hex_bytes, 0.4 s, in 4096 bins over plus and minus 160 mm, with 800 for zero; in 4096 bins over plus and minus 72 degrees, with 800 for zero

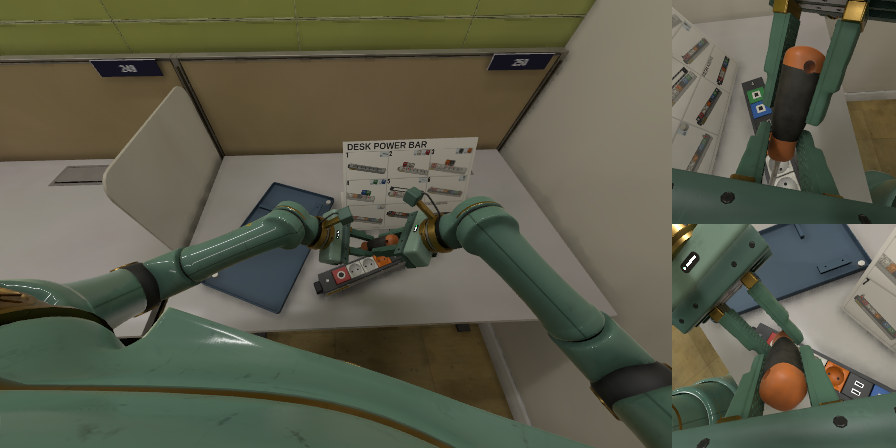R 104 445 261, -59 76 28, 45 2 89, 33. L 76 469 271, 81 57 11, -7 29 -95, 27. Base. Head 16 54. Camera 1425, 0 81 58, 100 0 0

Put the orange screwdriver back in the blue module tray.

80D8008048027F7809CAD7FE7FC8038047FE7F5FF4800800800800800
